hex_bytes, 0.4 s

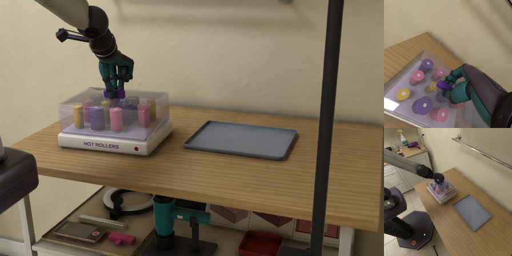R -218 350 1268, 0 100 3, 28 -3 96, 10, tips 15 35 124, 22 60 125, 7 60 125, -10 43 56, -22 42 51. Base. Camera 488, -1 34 94, 100 2 0

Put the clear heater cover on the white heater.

8077FF83480F806803FFF800800800800800800800800800800800800800800800800800800
